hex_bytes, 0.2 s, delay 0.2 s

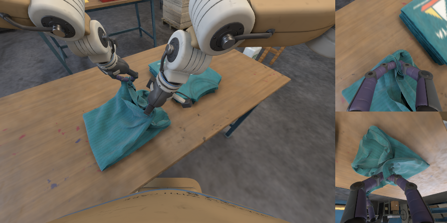R -65 336 250, -44 89 12, -34 -4 -94, 0, tips 0 -21 145, 0 -4 143. L -168 338 404, 3 88 48, 100 -3 -1, 1, tips 0 22 144, 0 4 142. Base. Head 0 54. Camera 482, 0 81 59, 100 0 0

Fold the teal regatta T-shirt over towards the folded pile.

8817998747C581E8B6FFF8008008008008008007EB8568BA83C79B687FFF800800800800800800800800800800800
